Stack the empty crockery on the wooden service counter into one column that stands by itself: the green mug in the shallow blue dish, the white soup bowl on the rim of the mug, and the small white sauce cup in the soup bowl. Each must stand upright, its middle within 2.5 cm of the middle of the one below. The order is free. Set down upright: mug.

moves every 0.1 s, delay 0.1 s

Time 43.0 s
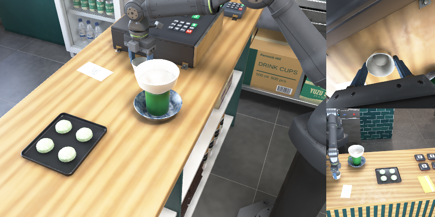C542 R477675504500600500582500443071

R501487501
R501485501
R501481500
R500478500
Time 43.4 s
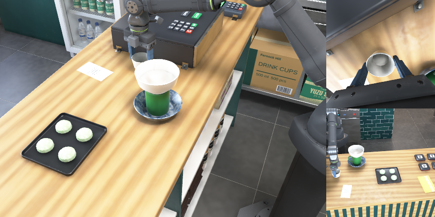C542 R477669505500600500582500443071

R500474499
R500471499
R500468499
R500469500
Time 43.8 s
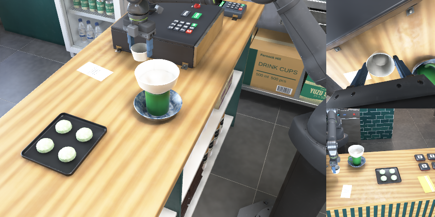C542 R477658504500600500582500443071

R501467501
R503467501
R503467499
R503468495
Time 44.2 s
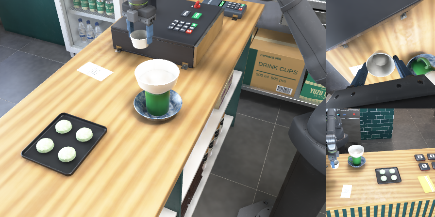C542 R478644504500600500582500443071

R502469490
R504470485
R505476478
R506480474
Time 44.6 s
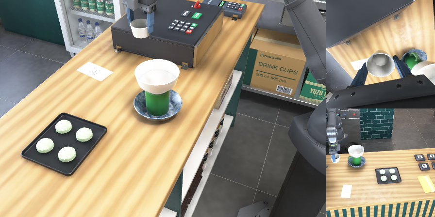C542 R479632500500600500582500443071

R506487470
R508493470
R509498469
R510498470
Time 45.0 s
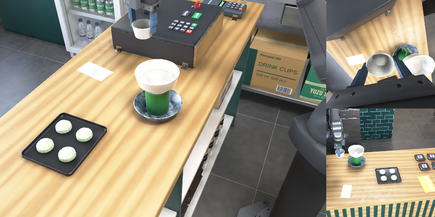C542 R482627488500600500582500443071

R509498469
R510498469
R511499467
R511500467
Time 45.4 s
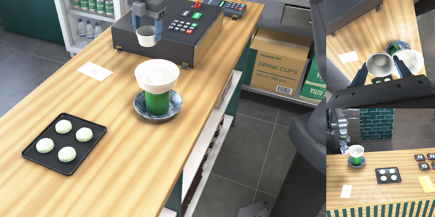C542 R486627475500600500582500443071

R509500467
R508500468
R507500470
R507502473
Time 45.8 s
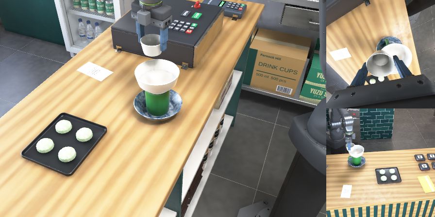C542 R490627461500600500582501442071

R507505475
R507508478
R504510483
R502511488
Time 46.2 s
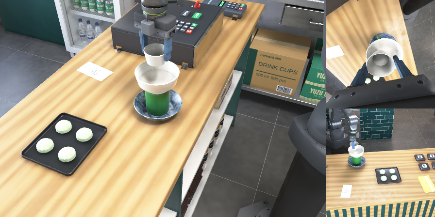C542 R493629452500600500582500442071

R500512493
R500510497
R499507500
R500504500
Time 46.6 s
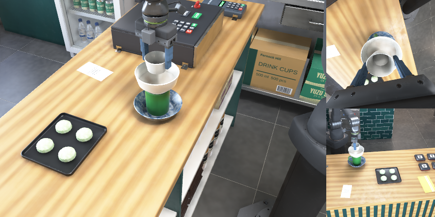C542 R493634449500600500582500443071

hold
hold
R500500500
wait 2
R500502500
R500504500
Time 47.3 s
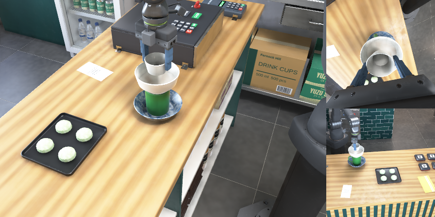C542 R493635449500600500582500443071

R500508500
R500510499
R500513499
R501514499
